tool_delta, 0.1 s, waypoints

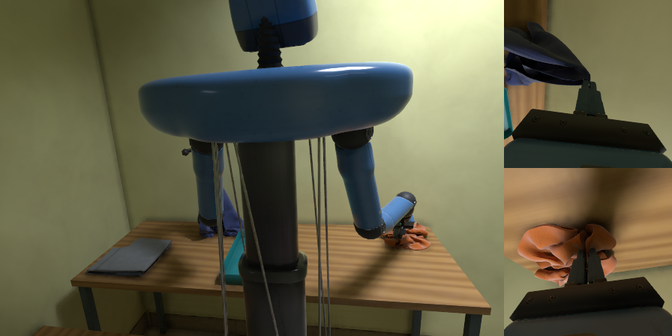R 612 699 1295, 8 91 42, -98 0 19, 9. L -230 338 1489, 2 58 81, 10 -81 58, 1. Base. Camera 746, -2 25 97, 100 7 0

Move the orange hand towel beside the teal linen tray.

R494500486500501500495 L500500500500500500499 B501501500
